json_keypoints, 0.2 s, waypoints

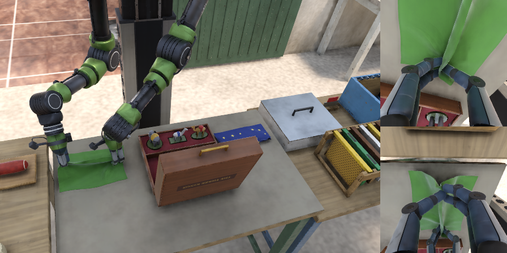R 402 -421 63, -3 0 -100, -99 -10 3, 0, tips 0 -4 141, 12 7 144, -12 6 144. L 402 -244 23, 3 0 -100, -97 -22 -3, 0, tips 0 4 142, 12 -7 145, -12 -7 144. Base. Camera 1184 -293 985, -65 28 -71, 32 94 9
{"right": {"points": [405.5, -421.1, 182.8, 411.7, -419.7, 62.6, 391.8, -421.8, 63.2], "thumb": [0.0, -3.9, 141.0], "index": [11.5, 6.7, 144.2], "middle": [-11.5, 5.8, 143.5]}, "left": {"points": [398.1, -243.8, 142.5, 392.4, -246.0, 22.3, 411.8, -241.5, 22.9], "thumb": [0.0, 4.4, 141.8], "index": [11.5, -7.5, 144.8], "middle": [-11.5, -7.0, 144.4]}, "base": [0.0, 0.0, 0.000]}

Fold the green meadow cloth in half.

{"right": {"points": [403.7, -420.6, 186.0, 410.7, -419.2, 65.8, 390.9, -421.2, 66.3], "thumb": [0.0, 9.1, 134.0], "index": [11.5, -4.4, 139.0], "middle": [-11.5, -4.4, 138.7]}, "left": {"points": [395.0, -244.7, 158.1, 390.9, -247.0, 37.8, 410.4, -242.5, 38.7], "thumb": [0.0, -9.6, 134.5], "index": [11.5, 6.7, 138.7], "middle": [-11.5, 4.7, 139.0]}, "base": [0.1, 0.0, 0.000]}
